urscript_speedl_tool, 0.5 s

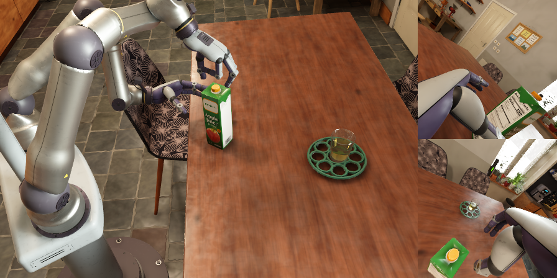R -32 639 901, 0 100 1, 89 1 -46, 64, tips 16 11 137, 26 91 138, 5 92 138, -11 31 88. L -114 807 1018, 81 17 -56, -57 1 -82, 106, tips 16 13 136, 28 -115 137, 6 -115 138, -18 -116 134. Camera 1697, -6 70 71, 100 8 0

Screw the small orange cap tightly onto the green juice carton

speedl(in_tool([-0.068, 0.047, -0.052, 0.00, 0.00, 0.00]), a=5) # right
rq_move(18) # right
set_thumb([0.000, -0.035, -0.001]) # right
set_index([0.003, 0.032, 0.001]) # right
set_middle([0.000, 0.034, 0.000]) # right
set_ring([0.000, 0.000, 0.000]) # right
speedl(in_tool([0.019, -0.007, -0.035, 0.00, 0.00, 0.00]), a=5) # left
rq_move(0) # left
set_thumb([0.000, 0.000, 0.000]) # left
set_index([0.000, 0.000, 0.000]) # left
set_middle([0.000, 0.000, 0.000]) # left
set_ring([0.000, 0.000, 0.000]) # left
